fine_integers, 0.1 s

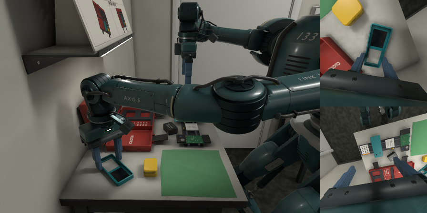R 401 -115 180, 0 0 -100, 0 100 0, 110. L 633 162 19, 0 0 -100, 73 68 0, 49. Base. Camera 479 592 378, 2 -91 -42, -100 -2 -1
40065,-11464,17964,9,31414,-4,11000,63342,16234,1941,-12544,-28790,41,4925,0,0,0

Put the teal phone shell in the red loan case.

40061,-11464,17967,8,31414,-4,11000,63049,15860,3774,-13317,-28444,42,4440,-3,1,-1
